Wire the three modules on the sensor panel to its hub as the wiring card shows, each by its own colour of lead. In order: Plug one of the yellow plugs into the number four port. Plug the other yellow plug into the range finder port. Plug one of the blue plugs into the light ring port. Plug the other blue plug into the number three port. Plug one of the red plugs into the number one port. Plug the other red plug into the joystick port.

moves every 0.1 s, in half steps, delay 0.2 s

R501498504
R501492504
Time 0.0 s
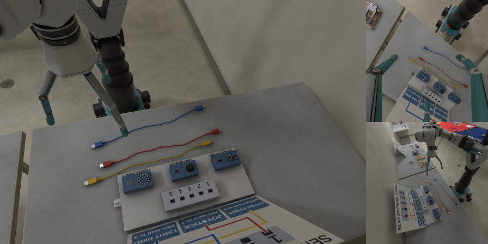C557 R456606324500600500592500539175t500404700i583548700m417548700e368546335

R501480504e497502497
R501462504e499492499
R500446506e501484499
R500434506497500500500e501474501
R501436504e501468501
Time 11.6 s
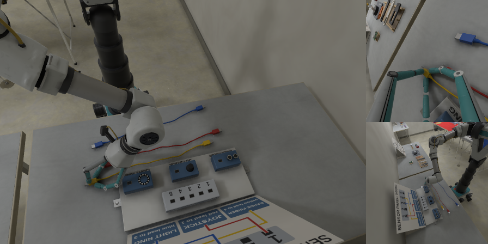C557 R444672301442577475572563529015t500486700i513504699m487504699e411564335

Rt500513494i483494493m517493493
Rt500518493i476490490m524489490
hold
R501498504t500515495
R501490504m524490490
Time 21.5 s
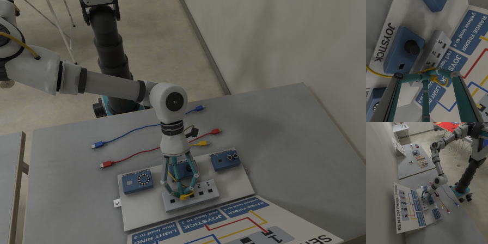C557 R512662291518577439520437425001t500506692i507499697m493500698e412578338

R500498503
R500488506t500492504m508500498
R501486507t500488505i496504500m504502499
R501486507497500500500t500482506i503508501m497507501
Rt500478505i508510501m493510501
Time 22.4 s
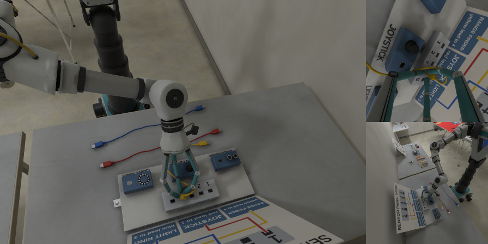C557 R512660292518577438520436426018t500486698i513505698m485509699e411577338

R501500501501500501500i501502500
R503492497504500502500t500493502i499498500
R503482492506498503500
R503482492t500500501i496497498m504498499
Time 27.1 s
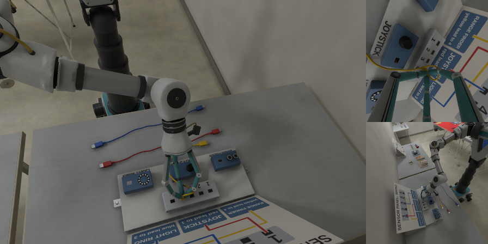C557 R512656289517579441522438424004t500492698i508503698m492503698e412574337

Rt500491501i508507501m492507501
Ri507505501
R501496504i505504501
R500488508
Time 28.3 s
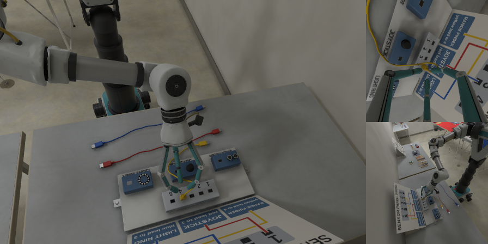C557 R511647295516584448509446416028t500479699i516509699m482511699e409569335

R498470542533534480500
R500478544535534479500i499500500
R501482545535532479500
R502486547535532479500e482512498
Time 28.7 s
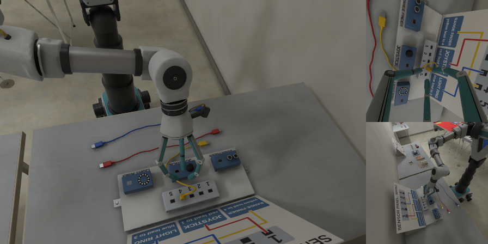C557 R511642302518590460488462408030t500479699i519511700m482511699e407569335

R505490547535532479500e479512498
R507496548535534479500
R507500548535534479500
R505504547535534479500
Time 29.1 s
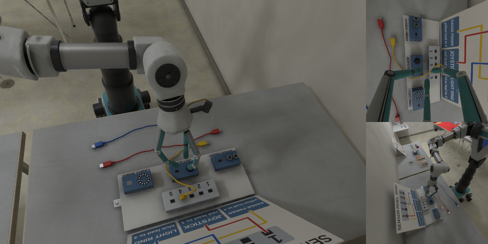C557 R512641310523594474468482407030t500479699i518511700m482511699e404571334

R505508547535534479500
R507512546535532479500
R508516544535532479500
R507518543535532479500
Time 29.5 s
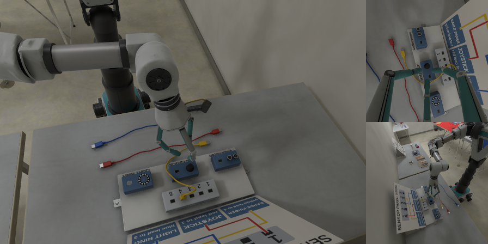C557 R513642318531594487451504413030t500479699i518511700m482511699e400577335

R507522543535534479500
R508524541535534479500
R510528540535534479500
R510532537535532479500e467550517
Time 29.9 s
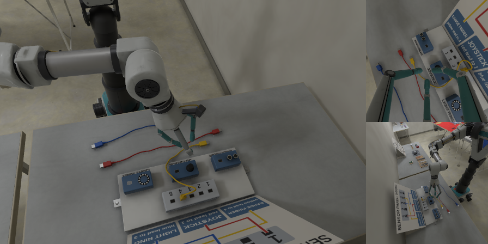C557 R515646325540591498438526426030t500479699i518511700m482511699e395584337

R511534536535532479500
R511536533535532479500
R512538530535534479500
R512542527535534479500
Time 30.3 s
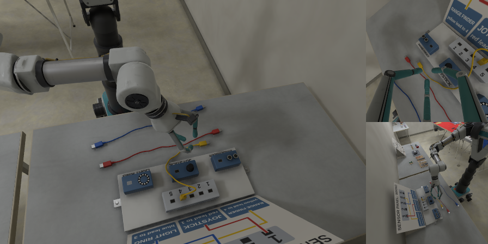C557 R518650330551586507430546445030t500479699i518511700m482511699e390592340

R512544525533534477500
R513546520533534477500
R512546516532532479500
R511538512528526483500
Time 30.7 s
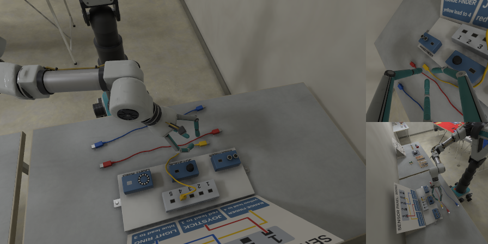C557 R520657335562577512429563468030t500479699i518511700m482511699e385603345

R508528509520520487500
R505516506
hold
hold
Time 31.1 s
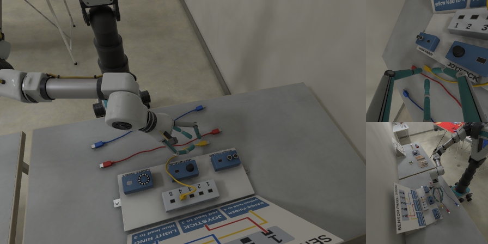C557 R522662336570570514431571486030t500479699i518511700m482511699e382610350

hold
R501498501
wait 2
R522514509498504507500
R543530514499506514500e562526519
R556546519498506515500e578544537
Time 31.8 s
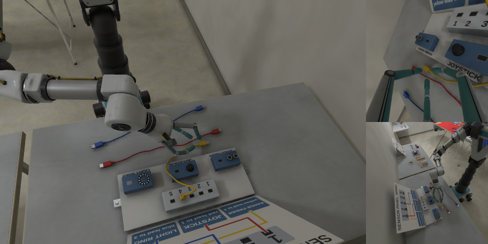C557 R522662336571570514432572487030t500479699i518511700m482511699e383610350

R555550515e573552547
R535542511e548544543
R518528505499502501500e526532534
Re511520520
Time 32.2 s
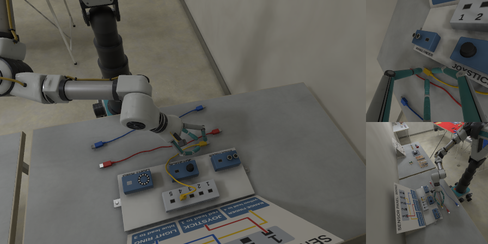C557 R530669338566574512427567488030t500479699i518511700m482511699e394617356

Rt500502500i498499500m501500501
Rt500504500i496499500m503500501
Rt500504500i496499500
R506508503t500504500i496499500m503501501
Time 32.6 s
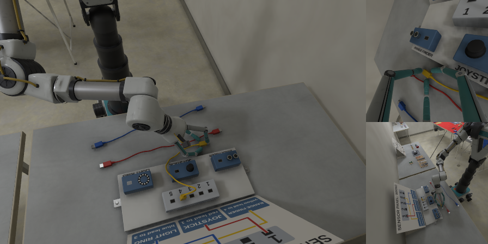C557 R530671338566574511427567488026t500480699i517508699m482508698e395619358

Rt500504500i496499500m503501501
Rt500504500i496499500m503501501
Rt500504500i496498500
Rt500504500i496498500m503501501
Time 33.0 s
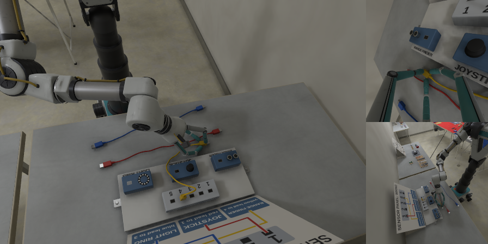C557 R530671338566575512426567488018t500486699i512507699m483507698e396619358

Rt500504500i501500500m499503501
Rt500504500i501501500
Rt500502499i496498498m503501500
Rt500506498i489494497m509498499
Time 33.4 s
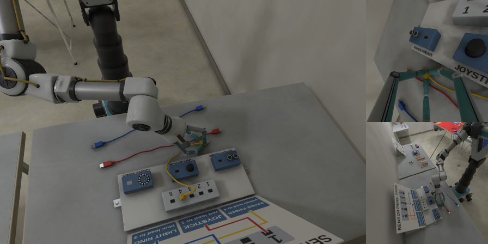C557 R530671338566575512426567488014t500491700i511506699m482508698e396619358

hold
R506498503t500506498i490495497m510497499
R504488502t500507497i489494495m511496497
R504470502t500508497i487493495m513496497e498504504
R503452503t500508497i486493494m514495496e501506507
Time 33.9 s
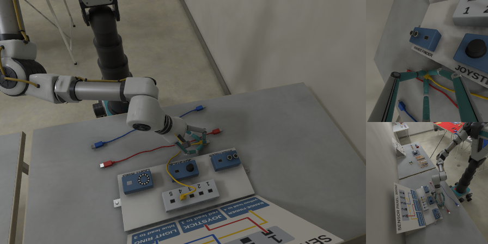C557 R531671338566575511426567488010t500493698i508504699m483507698e396619358

R500444503t500508497i485492493m515494495e501504507
R498450504t500508497i483492493m517493494
R500466503
hold
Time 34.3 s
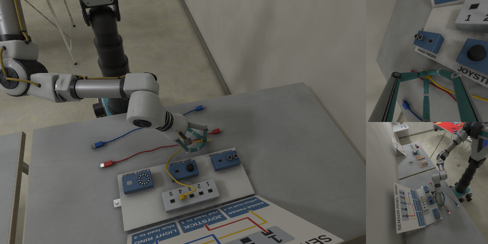C557 R531665338566574511427567488007t500496697i508503699m484507699e396620359

hold
hold
hold
R501492501494494503500
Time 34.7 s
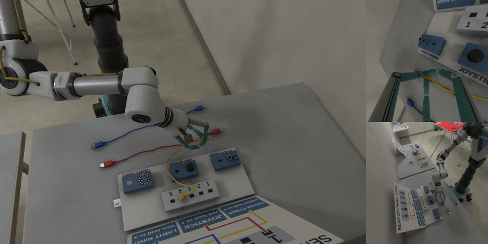C557 R531662338566574511427567488006t500497697i508503699m484507699e396619359

R503486503487488507500
R504476502478480512500
R507468502472474517500
R508464500467470520500
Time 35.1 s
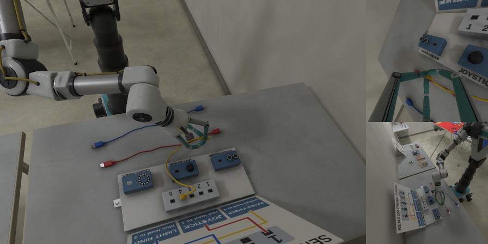C557 R531660338564577510426564481006t500497697i508503699m484507699e398618357

R508464500465468521500
R510464499465468521500
R510464499465466521500
R513464496465466521500
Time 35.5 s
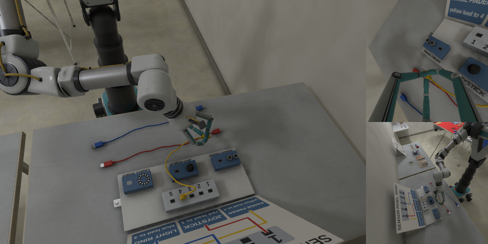C557 R532656337554584505424551459006t500497697i508503699m484507699e404610352

R512466495465466521500
R514466495465468521500e548440475
R514468495465468521500
R516468494465468521500
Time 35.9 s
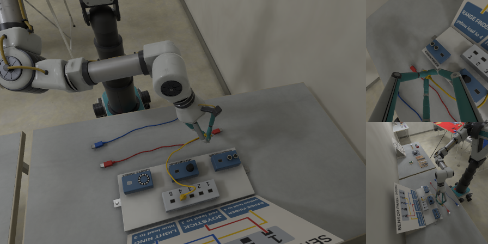C557 R533651336543590498429532437006t500497697i508503699m484507699e411602348

R516470494465466521500
R517472492465466521500
R517474492465466521500
R520476489465468521500i483494493
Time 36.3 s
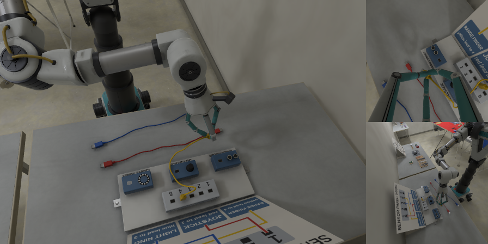C557 R534647334534593487440511421006t500497697i508503699m484507699e419593346

R519476488465468521500
R520480487465468521500
R522482485465466521500
R522488485464466520500
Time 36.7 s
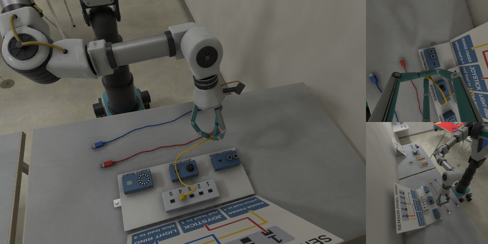C557 R537644331527593475454490412006t500497697i507503699m484507699e426586346

R523492484464466520500e538462509
R523498484464468520500
R523504484464468520500
R520512487465468521500
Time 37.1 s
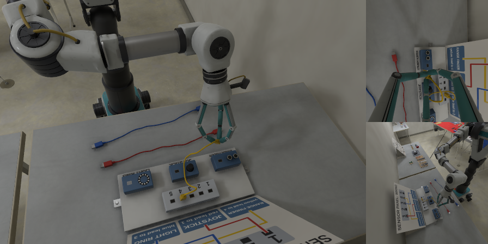C557 R540642327522590462473468409006t500497697i507503699m484507699e432580347

R519518488465466521500
R516520491465466521500
R513524493464466520500
R510528496464466520500
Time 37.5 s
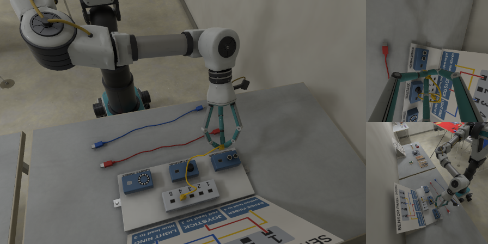C557 R543644324520584449494449414006t500497697i507503699m484507699e437578350

R509532497467468520500e515500510
R506536497475476515500e514504509
R506536497
R504526499493494504500
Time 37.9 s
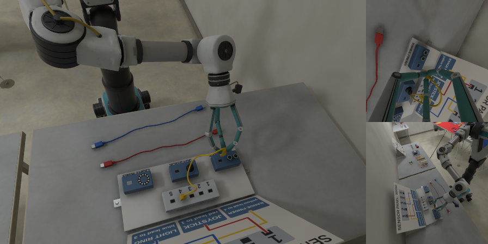C557 R544649322521576438514435425006t500497697i507503699m484507699e440578352

hold
hold
hold
hold
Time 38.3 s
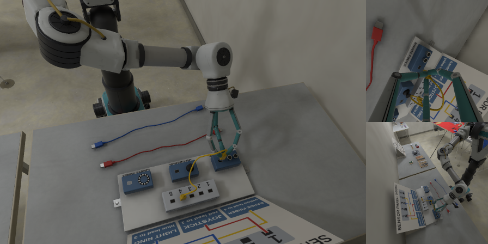C557 R545652321522574437517433428006t500497697i507503699m484507699e440579352

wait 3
R500506503501500499500
R500512503504500499500
R499516501t500506498i482494492m518494494
R499514501
R499512501501500499500
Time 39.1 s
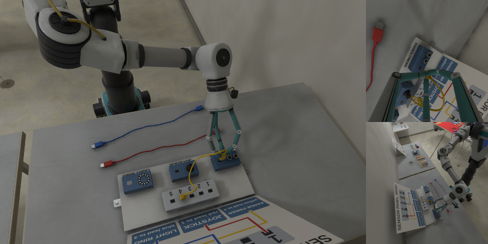C557 R545653322522575438517434427006t500497697i507503699m484507699e440580353

R501510501
R501510501
R500510503
hold
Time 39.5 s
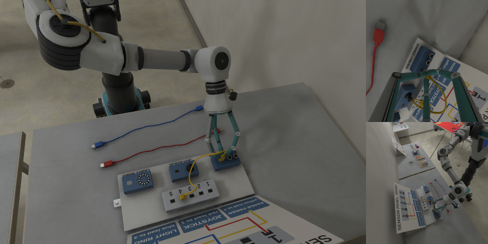C557 R545656321522576438517435426006t500497697i507503699m484507699e440582353

R500506503t500507498i480492492m519492494
Rt500508497i478491490m521490492
Rt500510496i476489488m524489490
Rt500510496i475488488m525488490
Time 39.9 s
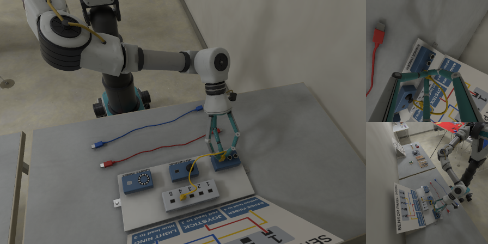C557 R545656322523575438516435426006t500498697i507504699m484507699e440582353

hold
hold
R499506501i475489488m525489490
R499510501
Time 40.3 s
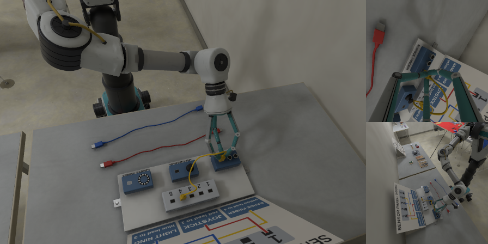C557 R545656322523575438517435426005t500498696i507503699m484507698e440582353

hold
hold
hold
hold
R500508503
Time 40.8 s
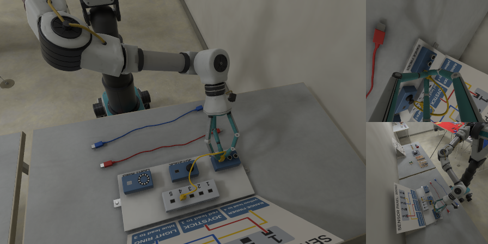C557 R545657322523575438516435426005t500498696i507504699m484507698e440583353

R500514503
R498520504
R497524503
R497526503t500508497i474489487m524488490
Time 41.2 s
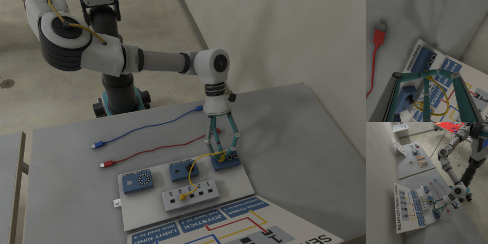C557 R545658322523575438516434426005t500499696i507504699m485508698e440583354

R496528501
Rt500504499i474490488m523486490
hold
Rt500507497i477490490m521487492
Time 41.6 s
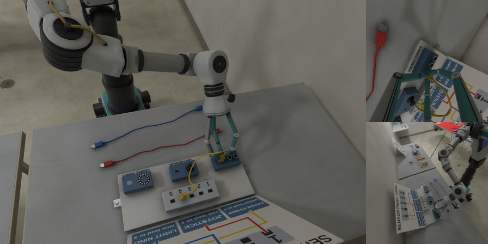C557 R545660323523575438516434426005t500502695i507502698m486509698e440585354

Ri476491490
hold
Ri474493490m519489493
hold
